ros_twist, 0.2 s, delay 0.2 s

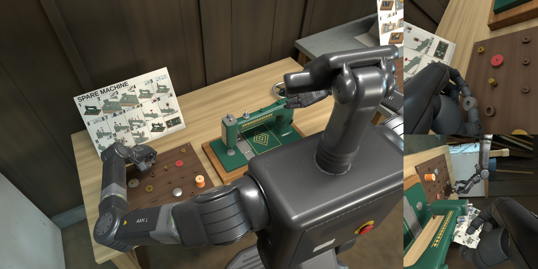R 399 -212 281, 66 32 -68, -27 95 18, 10, tips 15 29 124, 15 64 125, 6 43 75, -10 40 66, -22 39 59. L 515 336 73, 2 -2 -100, -62 79 -3, 9, tips 18 -29 106, 18 -62 108, 6 -45 62, -10 -43 56, -22 -42 51. Base. Camera -245 318 1036, 64 -18 -75, -36 -93 -8

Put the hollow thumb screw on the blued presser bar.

right_twist: {linear: {x: 0.000, y: 0.000, z: 0.000}, angular: {x: 0.00, y: 0.00, z: 0.00}}
right_gripper: {position: 0.010}
right_thumb: {thumb_x: 0.000, thumb_y: 0.000, thumb_z: 0.000}
right_index: {index_x: 0.000, index_y: 0.000, index_z: 0.000}
right_middle: {middle_x: 0.000, middle_y: 0.000, middle_z: 0.000}
right_ring: {ring_x: 0.000, ring_y: 0.000, ring_z: 0.000}
right_little: {little_x: 0.000, little_y: 0.000, little_z: 0.000}
left_twist: {linear: {x: -0.008, y: -0.061, z: 0.090}, angular: {x: 0.03, y: -0.02, z: -0.07}}
left_gripper: {position: 0.000}
left_thumb: {thumb_x: 0.000, thumb_y: 0.000, thumb_z: 0.000}
left_index: {index_x: 0.000, index_y: 0.000, index_z: 0.000}
left_middle: {middle_x: 0.000, middle_y: 0.000, middle_z: 0.000}
left_ring: {ring_x: 0.000, ring_y: 0.000, ring_z: 0.000}
left_little: {little_x: 0.000, little_y: 0.000, little_z: 0.000}
cmd_vel: {linear: {x: 0.000, y: 0.000}, angular: {z: 0.00}}
